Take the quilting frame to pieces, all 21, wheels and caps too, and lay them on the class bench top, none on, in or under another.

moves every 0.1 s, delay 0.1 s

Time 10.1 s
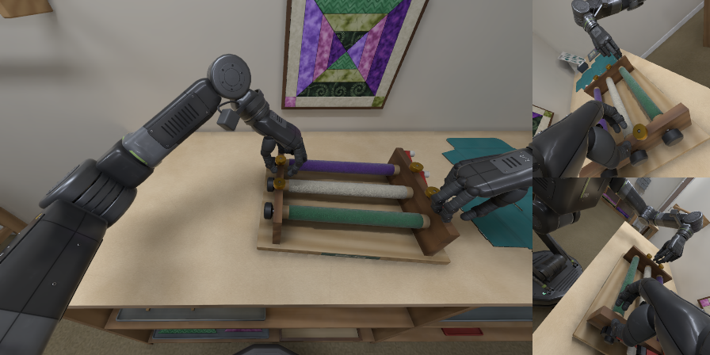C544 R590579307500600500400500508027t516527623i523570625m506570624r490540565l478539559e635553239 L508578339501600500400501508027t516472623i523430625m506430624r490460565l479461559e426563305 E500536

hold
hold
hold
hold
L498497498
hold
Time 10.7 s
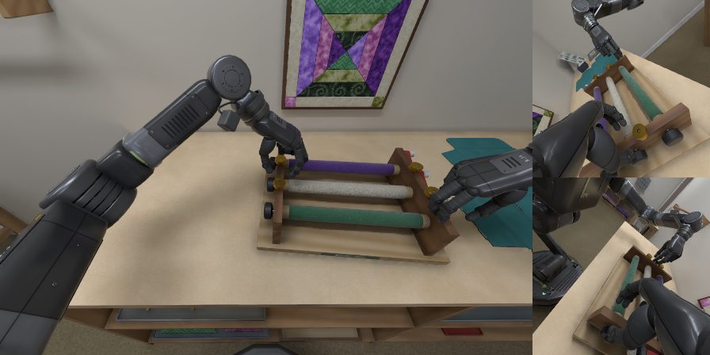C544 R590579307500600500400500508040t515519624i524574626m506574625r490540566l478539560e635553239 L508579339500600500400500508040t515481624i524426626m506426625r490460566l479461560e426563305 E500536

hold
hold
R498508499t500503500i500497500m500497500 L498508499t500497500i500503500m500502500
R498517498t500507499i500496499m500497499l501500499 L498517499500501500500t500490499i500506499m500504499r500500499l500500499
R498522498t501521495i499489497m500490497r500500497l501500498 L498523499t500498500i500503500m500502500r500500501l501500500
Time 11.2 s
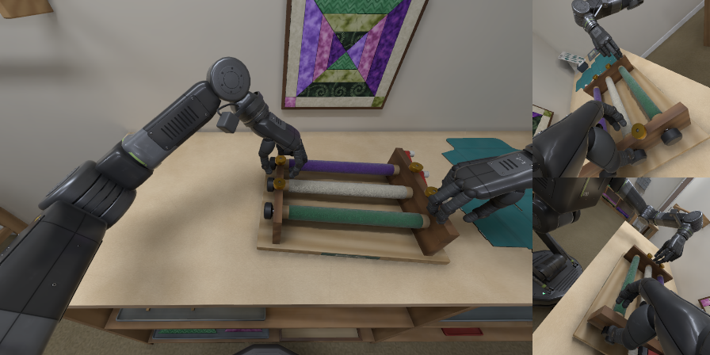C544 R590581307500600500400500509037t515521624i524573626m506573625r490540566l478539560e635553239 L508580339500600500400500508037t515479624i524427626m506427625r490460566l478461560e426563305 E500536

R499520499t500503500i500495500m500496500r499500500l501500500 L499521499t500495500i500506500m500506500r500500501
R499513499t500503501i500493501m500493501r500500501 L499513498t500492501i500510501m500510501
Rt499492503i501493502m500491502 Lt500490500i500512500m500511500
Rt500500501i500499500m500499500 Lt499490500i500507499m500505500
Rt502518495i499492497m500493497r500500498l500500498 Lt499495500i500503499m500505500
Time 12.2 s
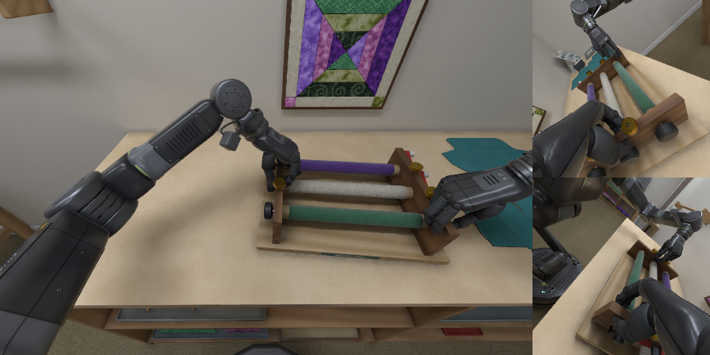C544 R590588307500600500400500509011t517534623i527561625m510561624r490540562l479539556e636553236 L507588339500600499400500509011t516467624i524440625m505440624r490460564l479461557e425568304 E500536

R488497502500499500500t504540477r500500497l501501498 L487497502t506457475r500500497l501500498e490496499
R476497507500498500500t504541476i492480491r500500497l500500498 L474497505500498500500t505458475i494526488r500500497l500500498
R463497513500497500500 L460498509500498500500t505461478i494526488m500521488r500500497l500500498
R451497519501496500500r500501498l500500498e491510537 L447498512500497500500t504464481i495524489m500520489l500500498
R444497523501496501500 L439498513500496501500t504467483i494523490m500520489r500499497l500499498
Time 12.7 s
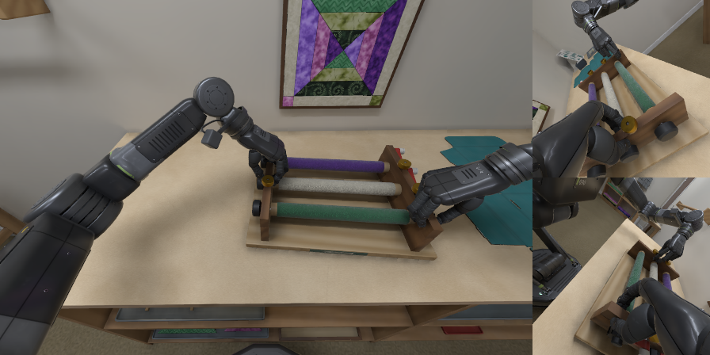C544 R578588312501600499400501506011t519532624i521558624m509558623r490540558l479540553e632557247 L495587342501600500400501506012t516464623i524438626m508437626r491460559l479461553e414569302 E500536

R441497525501497501500m496484492r500501498l500501498 L436498514500496501500t504469485i496523491m497519491
R442498525501497500500 L436498514500497501500t506469484i500524490m495520490l500499499
R444498524501497500500t502544475m496485492r499501499 L438498513500497501500t507467482i499526489m495522489r499499499l500499499
R445498523501497501500e474506544 L440499511500497502500t506468483i495526489
R450498521501498501500 L445499510500497502500
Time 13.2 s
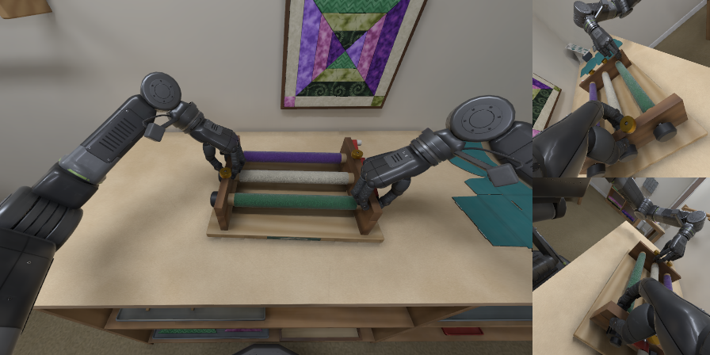C544 R555588322501600499400501500011t519532624i520558624m507558623r490541556l478541551e624561266 L471587348501600500400501501011t514463623i529437627m510436626r490459557l478459551e403569296 E500536

R456498518501498501500t501543475r500502499 L451499508t506468483r500498499l500499499
R467498513 L464499506500499501500t506469484e488493494
R478499509t499535483i500485494m500489494r500501500 L475500503t507470485m495521490
R489499504t499513496i501495498m500496498r500499500 L487500500
R496499500t500499500i500501500m500501500 L494500499t507471486m494520491
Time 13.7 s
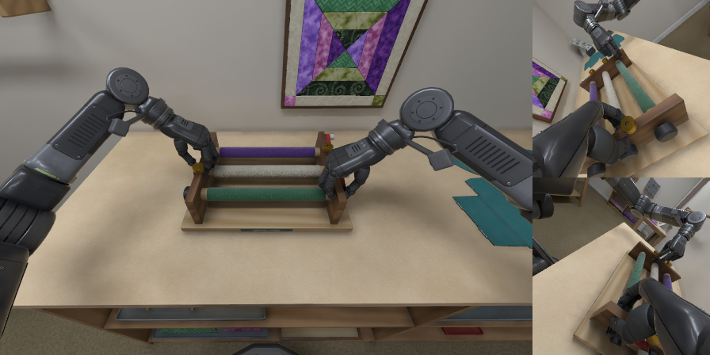C544 R540588328500600499400500497012t519531624i521558624m505558623r490543556l478541551e614562280 L455587351501600500400501497011t516463623i532438626m511436626r490457556l478458550e395567291 E500536

R498499499t500499500i499502500r500499500 L496500498
Rt500499499i499502500m500502500 Lt507472486m496519491
Rt500500499i499503500m500503500
R499498498t499496500i500506501m500507501r500499502l500499501 Lt508469484i487528488m500521490
R499498498t497492500i502511501m501511501l501498503 Lt507468483i487529487
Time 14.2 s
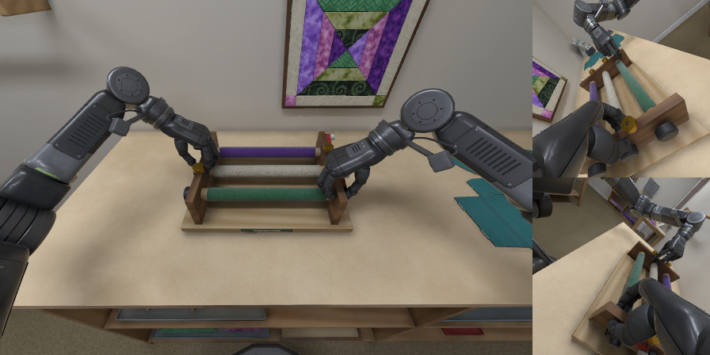C544 R540588327500600500400500498019t520527624i520561624m505561623r490542556l478541551e615562279 L456587351501600500400501497012t517464623i532438626m508437626r490457556l478458550e396567291 E500536

Rt496492500i503509501m501509501r500499505l500498505
Rt497496500m501506501 Lt508466482i494528488
R499499498t498500500i502502500m501503501l500500502 Lt508463479i496529487m495523489
Rr500500502l501500502 Lt509462477i497530486m495524487
Rr500500502 Lt508462478m495523488
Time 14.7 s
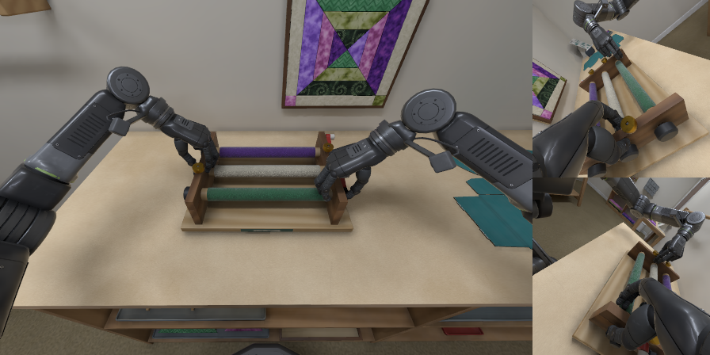C544 R541588327500600500400500498036t516520624i523572625m506572625r490540562l478539556e616562278 L456587351501600500400501498011t517463623i524437627m510437626r490457556l478458550e396567291 E500536

Rr500500502 Lt508463479
R499499499r500500502l500500502 Lt509462478m498524487
Rr500500502 Lt510461476m503526486
R499493499r500500502
R499482499l500500501
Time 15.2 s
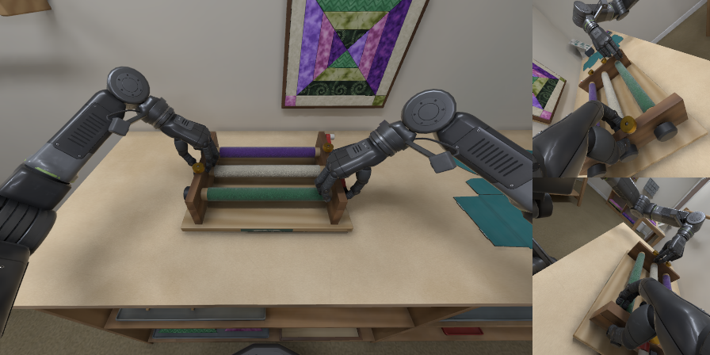C544 R541588327500600500400500498036t515521624i523572625m506572625r490540565l479539559e616562279 L456587351501600500400501499011t516463623i522437627m506437626r490457556l478458550e396567291 E500536

R507472501497504503500t500494500i500507500m500507500
R521469505491511508500t500492500i500510500m500509500
R540474511483520515500e516497480 Lt508462477i497530486m499525487
R557486517475528522500e520502473
R561497525471534526500
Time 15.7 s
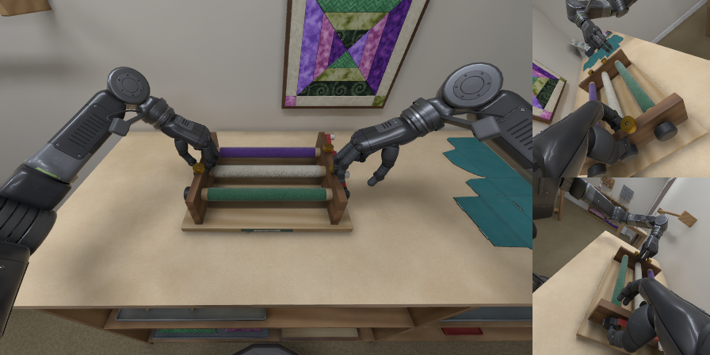C544 R552576330484597485403486518052t515514624i523581625m506581625r490540566l478539560e619560275 L456587351501600500400501498011t516463623i523437627m507437626r490457556l478458550e397567291 E500536

R553506532468536528500 Lt506463479m497523488
R534514540468536528500 Lt506464480i495529487m497522489
R516523548468536528500 Lt506465481i495528487m496521490
R501528554469536527500 Lt505467482i495527488m494519491
R491532557469536527500e482534511 Lt505468484i496526489
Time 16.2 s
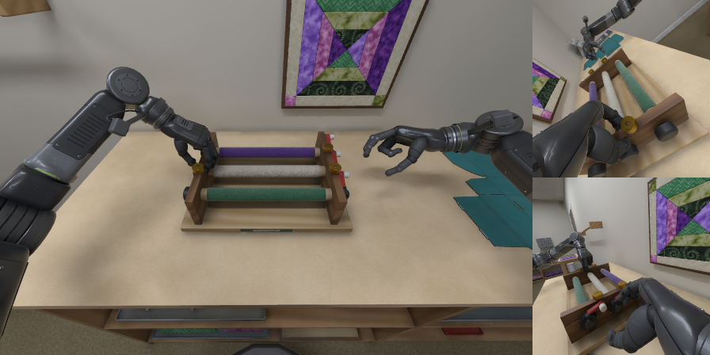C544 R569582352421553470453478586053t515513624i523582625m506581625r490540566l478539560e621570270 L456587351501600500400501498012t516463623i524437627m508437626r490457556l478458550e396567291 E500536

R482533555470535526500e479538510 Lm497520490
R472532549473531523500e478538508 Lt506468483i495527488m499521489
R467524536480523517500e480530506 Lt507467482m500522489
R466515519489513510500 Lt507464480i497528487m500523488
R473504506 Lt507463479i495530486
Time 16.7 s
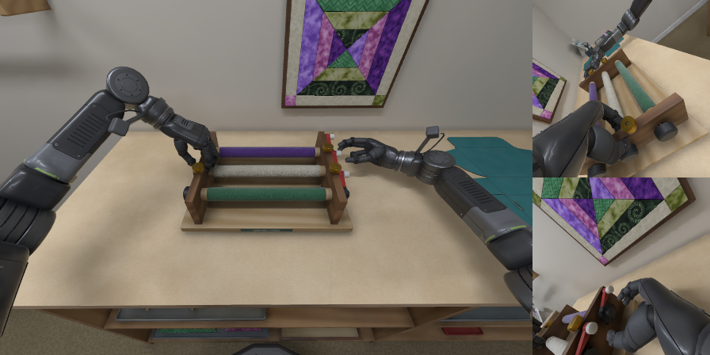C544 R558594374401515497498508600053t515513624i523582625m506581625r490540566l478539560e613584273 L456587351501600500400501498012t516464623i524437627m510437626r490457556l478458550e396567291 E500536

R485500499500502500500 Lt506463479i496529487m496522489
R494499499 Lt508462477i497530486m504526485
Lt508461476m506528484
hold
Lm501526486
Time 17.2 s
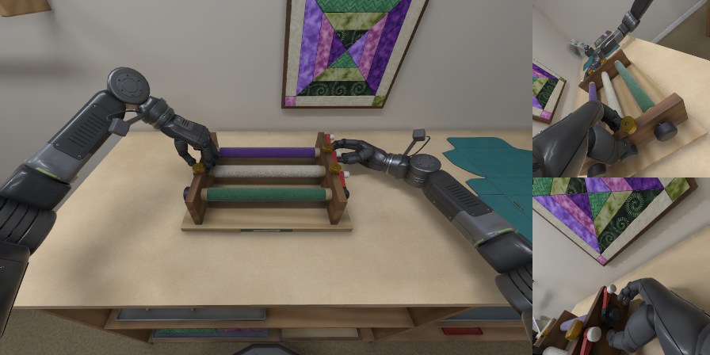C544 R553595375401514500501509600053t515513624i523582625m506581625r490540566l478539560e611587273 L456587351501600500400501499011t516463623i522437627m505437626r490457556l478458550e396567291 E500536

Lt506461477m499525487
R498497499
R497497499
Lt506463479m498523488
hold
Lt505464480i497529487m497521490
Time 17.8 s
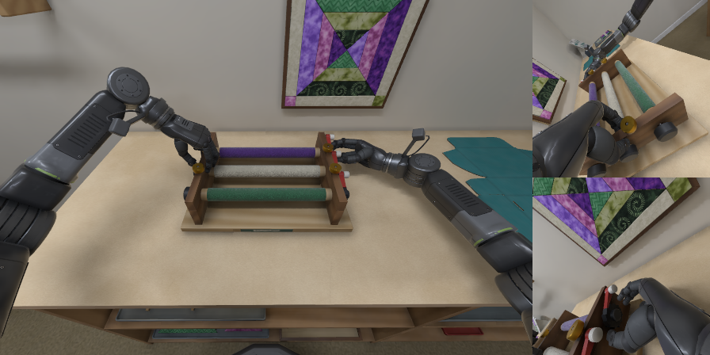C544 R553595375401514500501509600053t515513624i523582625m506581625r490540566l478539560e611586273 L456587351501600500400501498011t515463623i522437627m509437626r490457556l478458550e396567291 E500536

Lt505465481i496528487m494518491
R498498499 Lt504467483i496527488m494517492
R495498499 Lt504468484i496526488
R491498499t500504500i500497500m500497500 Lt504469484i495527488m496519491
R488498499t500506500i500495500m500495500 Lt504469485
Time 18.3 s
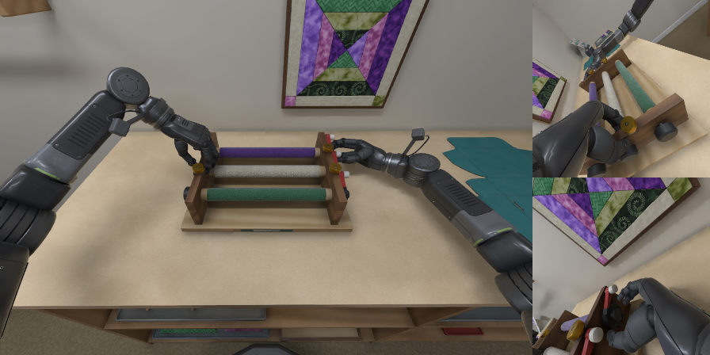C544 R552595375401514500501509600053t515513624i523582625m506581625r490540566l478539560e611586274 L456587351501600500400501498012t515464623i526438627m508437626r490457556l478458550e396567291 E500536

R488499499t500508500i500493500m500493500
R492499500t500504500i500490500 Lt508464480i498529487m498523488
Rt499503500i500496500m500495500 Lt509461478m499525487
Rt500498500i500501500m500495500 Lt508461477i498530486m497523488
Rt500508499i500498500m500497499 Lt506462478m494521490
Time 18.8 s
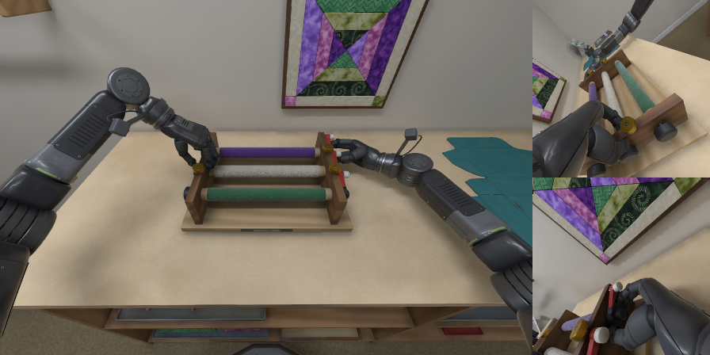C544 R549595376401514500501509600040t515518624i523573625m506574625r490540566l478539560e610587274 L456587351501600500400501498011t515464623i524438627m511437625r490457556l478458550e396567291 E500536

Rt502524495i499489498m500491497r500500498l501501498 Lt506463479m499523488
Rt504538487i498481495m499484493r500500497 Lt507462478m501526486
Rt504540485i498480495m499482493l501500497
R499498499t505541484i498479494m499480492r500500497l500500498 Lt506461477i495531485m499524487
R502498499r500500497l500500498 Lt506462478m497522488
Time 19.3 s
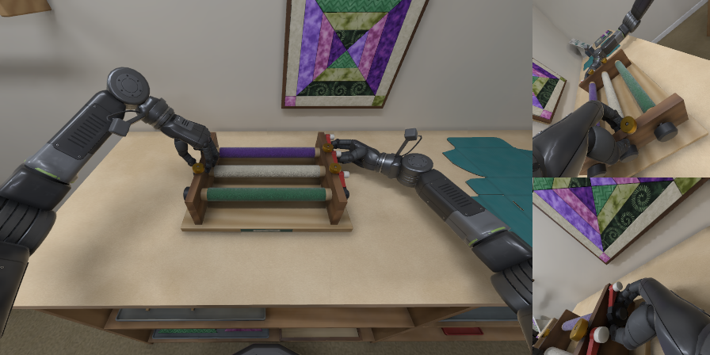C544 R548595375401514500501509600035t514522624i523572625m506572625r490540563l479539557e610587274 L456587351501600500400501498011t515464623i524438627m508437626r490457556l478458550e396567291 E500536

R504498499i498479494l500500498 Lt505463479i495530486m497522489
R508498499t507539485r500500497l501501498 Lt505464480m496520490
R513498499t506536487i499480495m499482494l500501498 Lt505465481i495529487m494518492
R522497499t507533489i499482496m499484495r500501497l500501498 Lt505466482i495528487
R528497500500500499500t507529491i499485497m499487496l500500498 Lt505467483i496527488
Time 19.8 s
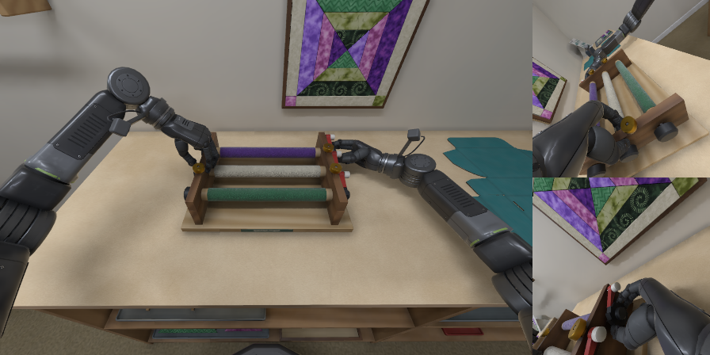C544 R551595375401514499501509600033t512522624i523571625m506570624r490540559l479540554e611587274 L456587351501600500400501498011t515464623i524438627m511437626r490457556l478458550e396567291 E500536

R536498501500500493500t506525493i498487497m499489497l500501498 Lt506466482m497520490
R543497503500500485500t504520495i499489497m500492497r499501498e509476505
R543496506499500471500t503516496i499491498m500494498l500501499 Lt506465481i497528487m496521490
R539494508499500459500t501515497r499501499
R536494510500500452500t502522494i499488497m499491497r500501500
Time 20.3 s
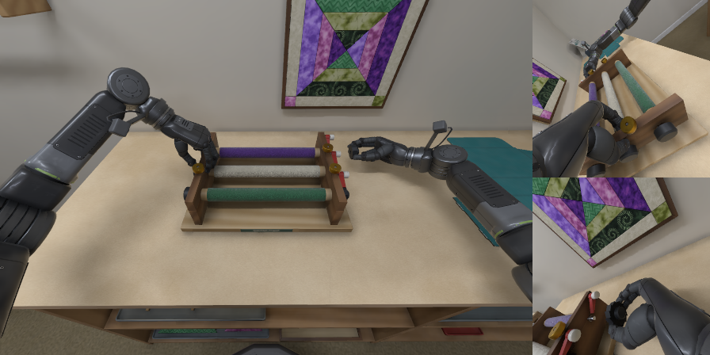C544 R570596377406534499502509600034t516522624i523572625m506570625r490542556l478542551e614578275 L456587351501600500400501498012t515464623i523438626m509437626r490457556l478458550e396567291 E500536

R536496511500500449500t503533489i499482495m499486495 Lt507463479i496529486m500524487
R534497511499501449500t504539485i498479494m499483493 Lt508461477i496530485m501526485
R532498511499501450500t504540484
R530502510500500452500t504541484i498477493m500481493e489474515 Li494531485m497523488
R526509509500500456500t504539484m500482493 Lt505462478m497522489
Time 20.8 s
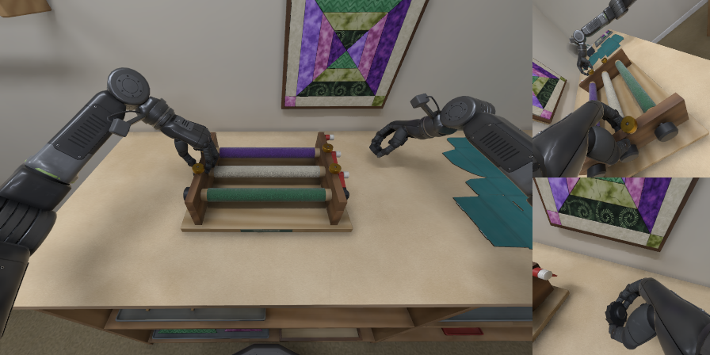C544 R591597383464593499510505599033t516522624i523572625m506570625r490543556l478542551e614559281 L456587351501600500400501498011t516464623i525438626m508437625r490457556l478458550e396567291 E500536

R517521506500500468500t503536487i499480494m500484494 Lt505463479i494530486
R508532503500500481500t503530491i498484496m499487496r500501499 Lm499523488
R502529501500500491500t502523494i498487497m499490497 Lt507461477i495531485m504527484
R499517500t501515496i499491498m499494498
R497505499t500505499i500497499m500498499r500499500 Lt505462478m497521489
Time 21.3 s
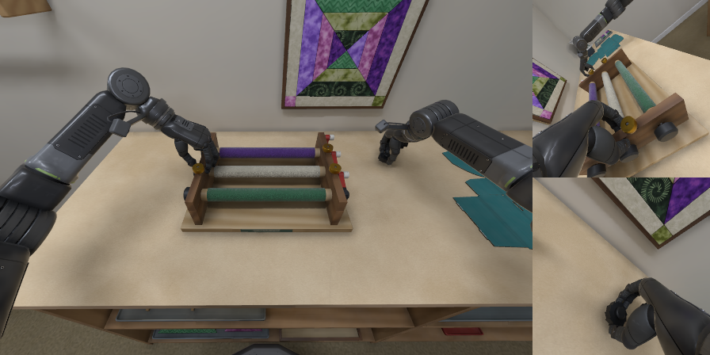C544 R602608386512599498511501599034t516522624i523572625m507570625r490543556l478542551e610557285 L456587351501600500400501498011t516464623i524438626m509437625r490457556l478458550e396567291 E500536

Rt500501500i501500500m501500500 Lt505463479i495530486m497521490
R498500498t500499500i501501500m501501500 Lt505464480i496529486m496519491
Ri501502500m500502500 Lt505465481i495529487m495518492
Rt500499500i500503500m500502500 Li496528487m498521490
Rt500495500i500506500m500505500r500500502l500499501
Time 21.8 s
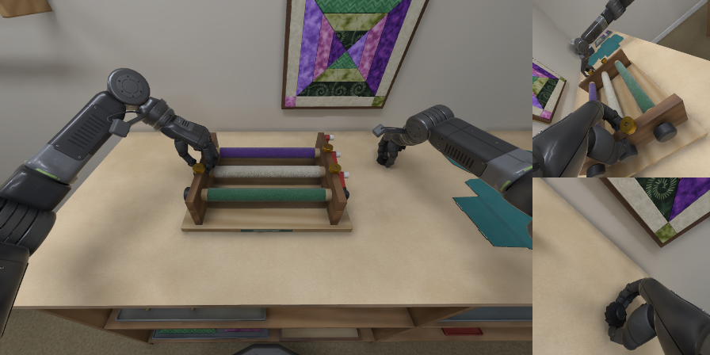C544 R602610386512599499511500599038t515519624i524573625m507572625r490542556l478542551e610558285 L456587351501600500400501498011t515464623i523438627m509437626r490457556l478458550e396567291 E500536

Rt500491500i500512501m500508500r500499504 Li495529486m496519491
Rt500493500i500513501r500497504l501498505
Rt500498500i500512500m499504500r500499506l500499504 Lt505467483i495528487m495518492
Ri500508499l500499503
Rt500502500r500500504l500500502
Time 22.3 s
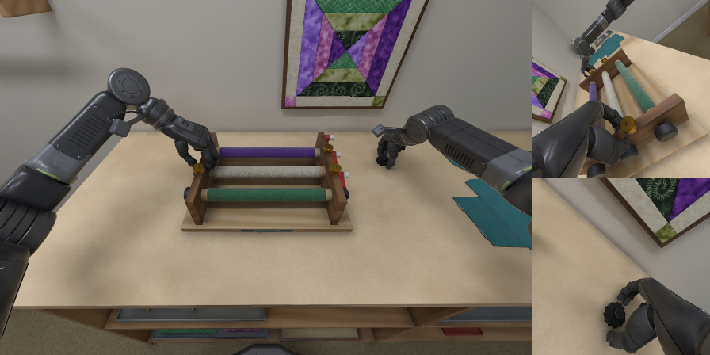C544 R602610386512599499511500599055t515511624i524584626m507580625r490540561l478540555e610558285 L456587351501600500400501498012t515464623i524438626m509437626r490457556l478458550e396567291 E500536

Lt506466482m497520490
Ri500501500r500500502l501500502 Lt506465481
Ri500495501l501499503
Rt500510499i500493501m500495499l501500501 Lt507464480i496529486m498521489
R499494499t501522497i499487500m500490498r500500497l500500498 Lm498522489
R499485498t502532492i499482498m500485496l500500497 Lm497521490
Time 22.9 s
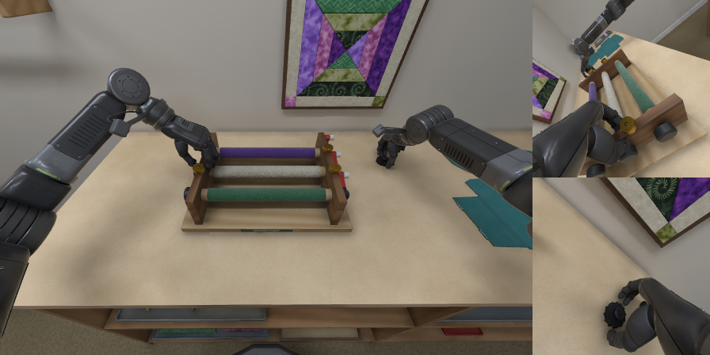C544 R602610386512599499511500599048t515518624i523584625m506578625r490540566l479539559e610558285 L456587351501600500400501498011t515464623i523438626m510437625r490457556l478458550e396567291 E500536

R495474499499500505500t500491501i501499500m500505501r500500501l500500502 Lt506465481m495518492
R494477499499500506500t499485501m500507501r500500502l500500502 Li495528487
R495488499500500504500t499483501i501503500m500508501
Rt499492500i500502500m500503500r500500501l500500501 Lt506466482m496519491
Rt500499500
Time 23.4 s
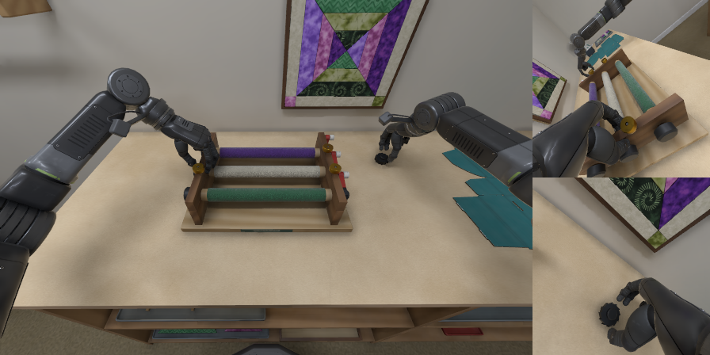C544 R601603386506600498511501599055t515511624i524580625m506582625r490540565l479539559e610556285 L456587351501600500400501498012t515464623i524438626m509437626r490457556l478458550e396567291 E500536

Rt500503500m500498500 L499499499500500500500
hold
hold
hold
hold
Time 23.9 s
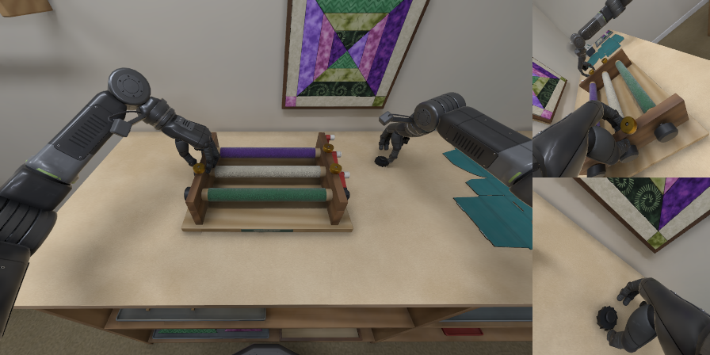C544 R601603386506600498511501599052t515513624i524581625m506580625r490540566l479539560e611556285 L457587351501600500400501498012t515464623i524438626m509437626r490457556l478458550e397567291 E500536

R495490499499501505500
R490483499498502513500t500503500i500497500m500497500
R481479500497503528500t500508500i500492500m500492500
R473482500495505541500t500512500i500488500m500488500
R467485500494506549500t500504500i500498500m500498500 Lt506467483i495527488
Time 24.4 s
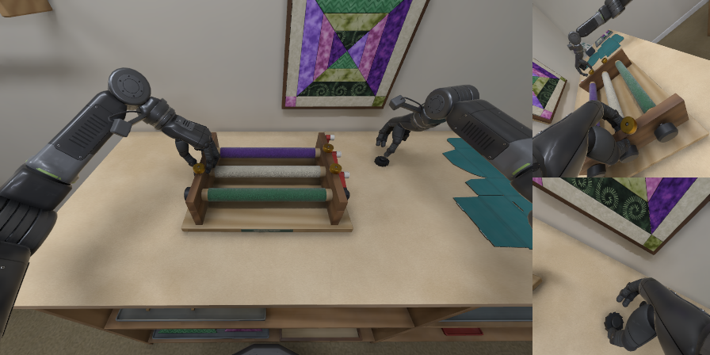C544 R595597386479598495513508599042t515518624i524576625m506575625r490540566l479539560e610555286 L456587351501600500400501498012t515464623i524438626m509437626r490457556l478458550e397567291 E500536

R464486501494506552500t501517497i499492499m500493498r500500498l500500498
R463487500494507554500t500501500i500496500m500497500r499500500l501500500 Lm497518492
R460489499494507553500i500498500m500499500 L498499499t506466482m497518491
R454492499494506547500t501511497i499493498m500494498r500500499l500500499e493533497
R449495498495505539500t500499500i500499500m500500501r500500501l500500501e495534494
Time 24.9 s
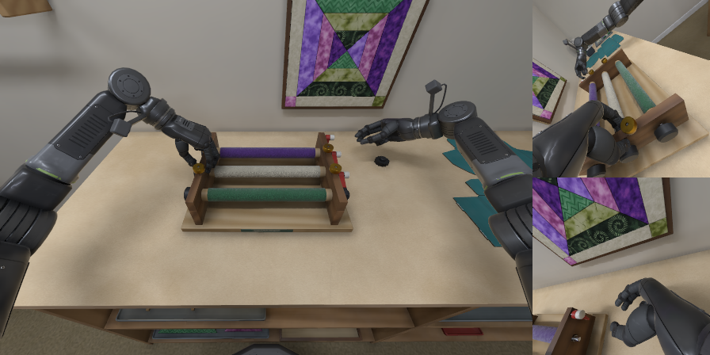C544 R573589387410542493507529595028t515526624i524568625m506569625r490540566l479539559e604566289 L456587351501600500400501498012t515464623i524438626m509438626r490457556l478458550e397567291 E500536

R455497497497503525500t501511498i499494499m500495499r500500499l500500499e496526494
R468499497499501511500t499493502i501503501m500503501r500500501l500500501
R482499498500500503500
R492499498m500503501
hold
